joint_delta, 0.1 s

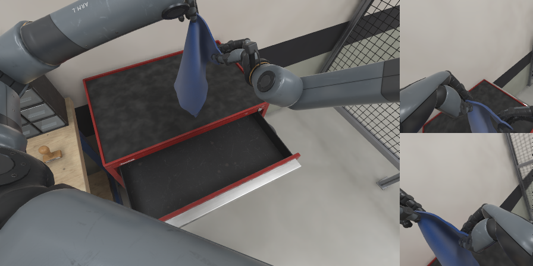R joints 101 39 -122 99 -26 -35 -140, 600 143 1251, 17 90 -40, 98 -17 3, 6, tips 17 33 124, 24 55 125, 6 56 125, -13 56 121. L joints 45 66 -30 127 44 -93 90, 593 215 1352, 23 -20 -95, -85 -51 -10, 0, tips 16 -37 124, 24 -54 126, 6 -53 124, -13 -48 121. Torso joints 881. Camera 116 24 1622, 50 18 -84, 34 -94 0

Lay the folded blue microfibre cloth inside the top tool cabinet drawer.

R500500500500500500500494t500506500i499493499m500494500r500495500 Lt504476491i499516494m500507497r500500500
